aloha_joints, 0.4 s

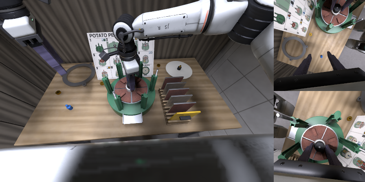R joints 104 8 -105 86 -76 78 149, 446 14 147, 0 0 -100, 96 28 0, 54. L joints 106 55 -85 99 102 -106 -14, 451 293 277, 0 0 -100, -86 -51 0, 70. Torso joints 331. Base. Head -3 56. Camera 141 -4 527, 56 -3 -83, -5 -100 0
[1.845, 0.963, -1.487, 1.725, 1.777, -1.850, -0.237, 0.55, 1.808, 0.139, -1.833, 1.510, -1.319, 1.366, 2.605, 0.42, 0.331, 0.000, 0.000, 0.000, -0.052, 0.977]

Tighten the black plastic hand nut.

[1.845, 0.963, -1.487, 1.724, 1.777, -1.850, -0.237, 0.55, 1.803, 0.140, -1.829, 1.509, -1.324, 1.369, 2.537, 0.42, 0.331, 0.000, 0.000, 0.000, -0.050, 0.976]
